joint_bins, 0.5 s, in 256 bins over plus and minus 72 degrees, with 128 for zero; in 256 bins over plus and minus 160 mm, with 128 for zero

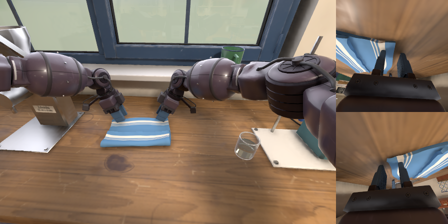R joints 110 25 -100 50 -44 57 -62, 784 74 905, -8 47 -88, -99 -9 5, 31. L joints 105 62 -100 74 -55 59 -62, 768 243 903, -2 -35 -94, 99 9 -5, 31. Torso joints 161. Head 4 34. Camera 261 6 1281, 82 6 -56, 7 -100 0

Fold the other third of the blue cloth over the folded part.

128 128 128 127 128 128 128 85 128 128 128 127 128 128 127 83 128 128 128
